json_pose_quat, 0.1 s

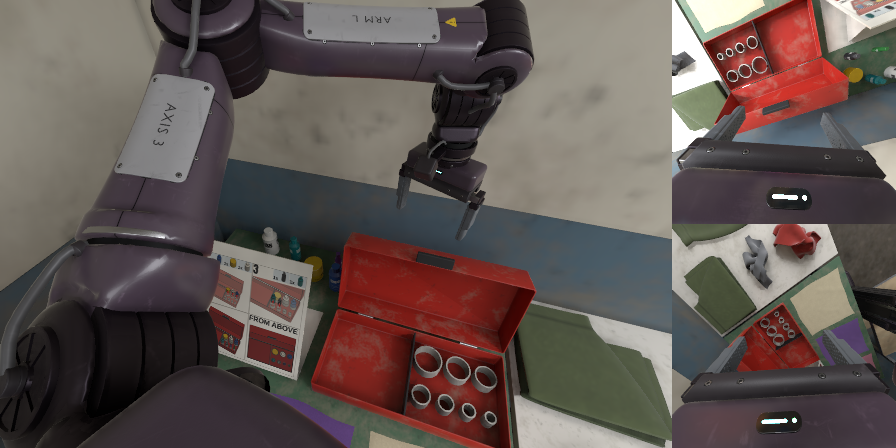R 415 -145 485, 0 1 -100, -100 7 0, 110. L 520 201 415, 0 0 -100, 0 100 0, 110. Base. Head 43 43. Camera 113 53 767, 53 50 -68, 68 -73 0
{"right": {"position": [0.415, -0.145, 0.485], "rotation": [0.003, -0.681, 0.732, 0.001], "gripper": 0.110}, "left": {"position": [0.520, 0.201, 0.415], "rotation": [0.001, 0.001, 1.000, 0.001], "gripper": 0.110}, "base": [0.000, 0.000, 0.000], "head": [0.749, 0.750]}

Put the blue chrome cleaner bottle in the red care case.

{"right": {"position": [0.420, -0.142, 0.483], "rotation": [0.001, -0.681, 0.732, 0.001]}, "left": {"position": [0.524, 0.204, 0.412], "rotation": [0.000, 0.000, 1.000, 0.000]}, "head": [0.749, 0.752]}
